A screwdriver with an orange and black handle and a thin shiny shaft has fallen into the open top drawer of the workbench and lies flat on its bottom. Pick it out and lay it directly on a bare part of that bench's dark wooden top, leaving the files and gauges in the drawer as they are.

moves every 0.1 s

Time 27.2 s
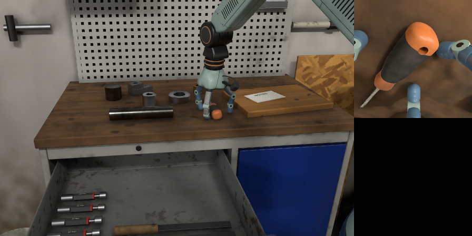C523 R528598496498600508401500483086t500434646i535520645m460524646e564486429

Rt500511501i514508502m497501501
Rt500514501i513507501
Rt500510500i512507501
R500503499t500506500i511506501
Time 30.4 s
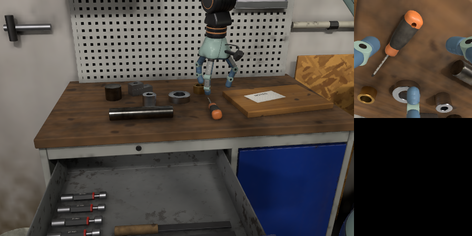C523 R528573492498600509401500483084t500450646i543525647m457525647e569474418

R500480489
R500484490
R500488492
R500492495
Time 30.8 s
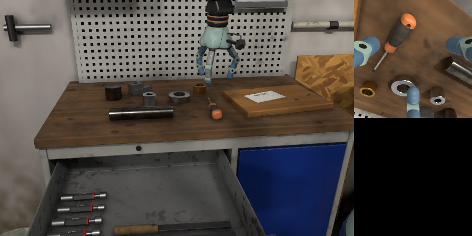C523 R528566487498600509401500483084t500450646i543525647m457525647e571470414

R500496497
hold
hold
hold
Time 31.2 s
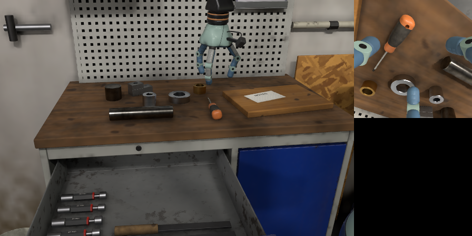C523 R528565486498600508401500483084t500450646i543525647m457525647e571469413

hold
hold
hold
hold
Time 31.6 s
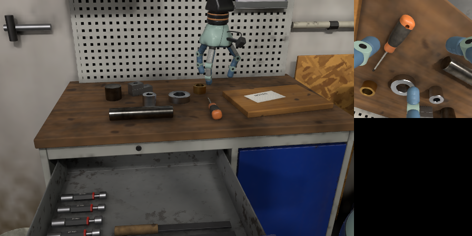C523 R528565486498600508401500483084t500450646i543525647m457525647e571469413

hold
hold
hold
hold
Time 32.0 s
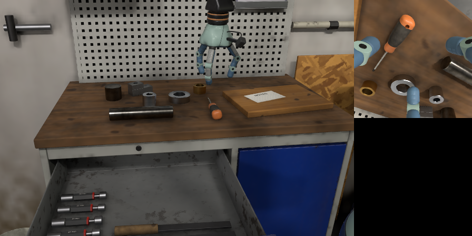C523 R528565486498600508401500483084t500450646i543525647m457525647e571469413

done
